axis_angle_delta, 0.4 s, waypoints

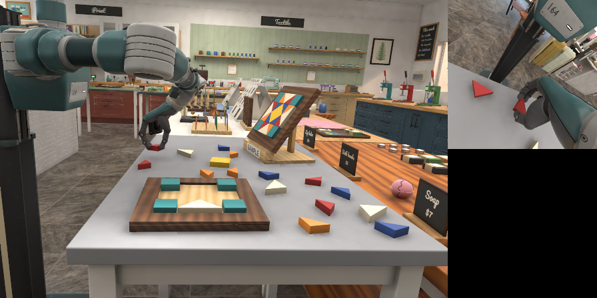R 338 4 47, 0 0 -100, -97 22 0, 26, tips 15 27 124, 24 67 125, 6 69 125, -10 40 63, -21 40 56. Base. Camera 471 -978 261, 8 97 -22, 100 -7 5

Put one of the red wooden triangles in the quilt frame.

position: 2.5 -8.3 2.2; rotation: 0.00 0.00 -1.00 30.7; gripper: 1.1; thumb: 0.0 0.6 -0.1; index: 0.0 -0.3 -0.1; middle: 0.0 -0.3 -0.1; ring: 0.0 0.0 -0.4; little: 0.0 0.0 -0.3
base: 0.0 0.0 0.0
